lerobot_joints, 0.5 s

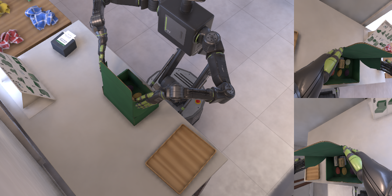R joints 92 52 -74 101 109 -64 95, 489 -88 1072, -23 89 -39, 75 -10 -66, 29, tips 55 104 75, 26 143 98, 4 154 102, -18 145 97, -40 123 85. L joints 80 56 -57 92 111 -78 79, 498 168 1071, -30 -87 -39, -75 -4 66, 30, tips 55 -104 75, 27 -144 96, 4 -153 102, -18 -147 96, -39 -121 88. Torso joints 353. Base. Camera 1124 794 2506, -36 -35 -87, -72 70 1
{"right_j1.pos": 91.8, "right_j2.pos": 52.3, "right_j3.pos": -73.9, "right_j4.pos": 101.3, "right_j5.pos": 108.5, "right_j6.pos": -64.2, "right_j7.pos": 95.0, "right_grip.pos": 31, "right_thumb_x.pos": 55.1, "right_thumb_y.pos": 103.7, "right_thumb_z.pos": 74.6, "right_index_x.pos": 26.3, "right_index_y.pos": 142.6, "right_index_z.pos": 98.3, "right_middle_x.pos": 4.1, "right_middle_y.pos": 153.7, "right_middle_z.pos": 101.6, "right_ring_x.pos": -17.7, "right_ring_y.pos": 144.6, "right_ring_z.pos": 97.0, "right_little_x.pos": -40.1, "right_little_y.pos": 122.6, "right_little_z.pos": 85.0, "left_j1.pos": 79.6, "left_j2.pos": 55.6, "left_j3.pos": -56.7, "left_j4.pos": 91.9, "left_j5.pos": 111.5, "left_j6.pos": -78.2, "left_j7.pos": 78.9, "left_grip.pos": 31, "left_thumb_x.pos": 55.4, "left_thumb_y.pos": -103.8, "left_thumb_z.pos": 74.8, "left_index_x.pos": 27.0, "left_index_y.pos": -144.0, "left_index_z.pos": 96.3, "left_middle_x.pos": 4.0, "left_middle_y.pos": -153.3, "left_middle_z.pos": 102.0, "left_ring_x.pos": -17.9, "left_ring_y.pos": -146.8, "left_ring_z.pos": 95.6, "left_little_x.pos": -39.4, "left_little_y.pos": -121.0, "left_little_z.pos": 87.7, "t1.pos": 352.7, "forward.pos": 0.0, "left.pos": 0.0, "turn_left.pos": 0.0}

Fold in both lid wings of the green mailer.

{"right_j1.pos": 94.2, "right_j2.pos": 51.0, "right_j3.pos": -76.9, "right_j4.pos": 107.0, "right_j5.pos": 97.9, "right_j6.pos": -60.0, "right_j7.pos": 113.7, "right_grip.pos": 31, "right_thumb_x.pos": 55.7, "right_thumb_y.pos": 103.7, "right_thumb_z.pos": 74.3, "right_index_x.pos": 28.1, "right_index_y.pos": 146.3, "right_index_z.pos": 91.4, "right_middle_x.pos": 4.2, "right_middle_y.pos": 153.6, "right_middle_z.pos": 101.7, "right_ring_x.pos": -17.8, "right_ring_y.pos": 144.7, "right_ring_z.pos": 96.8, "right_little_x.pos": -39.9, "right_little_y.pos": 122.3, "right_little_z.pos": 85.7, "left_j1.pos": 80.3, "left_j2.pos": 56.3, "left_j3.pos": -58.3, "left_j4.pos": 99.0, "left_j5.pos": 104.3, "left_j6.pos": -72.0, "left_j7.pos": 93.6, "left_grip.pos": 31, "left_thumb_x.pos": 55.5, "left_thumb_y.pos": -104.2, "left_thumb_z.pos": 75.0, "left_index_x.pos": 27.3, "left_index_y.pos": -143.0, "left_index_z.pos": 97.3, "left_middle_x.pos": 4.3, "left_middle_y.pos": -153.4, "left_middle_z.pos": 101.8, "left_ring_x.pos": -18.0, "left_ring_y.pos": -147.1, "left_ring_z.pos": 95.5, "left_little_x.pos": -40.1, "left_little_y.pos": -122.9, "left_little_z.pos": 84.9, "t1.pos": 352.7, "forward.pos": 0.0, "left.pos": -0.1, "turn_left.pos": 0.0}
